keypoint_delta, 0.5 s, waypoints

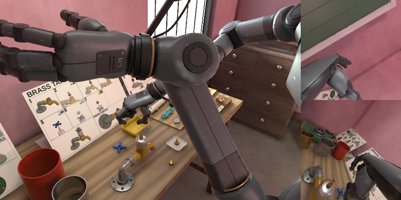R -67 544 673, -22 98 -1, -97 -22 -14, 22, tips 17 20 108, 26 73 109, 6 44 74, -13 40 66. L -157 96 332, -86 -17 49, 49 2 87, 96, tips 17 13 122, 29 -106 123, 6 -107 125, -18 -107 121. Base. Camera 721, 0 55 84, 100 0 0

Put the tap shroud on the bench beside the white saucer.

R514474462558496496546514505t500500500i500500500m500500500r500500500 L500500500 B500500500
